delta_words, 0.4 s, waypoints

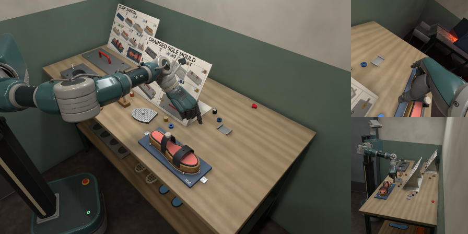R 50 623 691, 12 98 13, 74 0 -67, 64, tips 15 -6 125, 15 103 125, 6 44 74, -9 40 65, -21 39 58. Base. Camera 772, 0 68 74, 100 1 0

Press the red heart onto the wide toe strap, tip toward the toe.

R right 0 open 7t501494498i501503499m500500500r500500501l500500501 B500500500
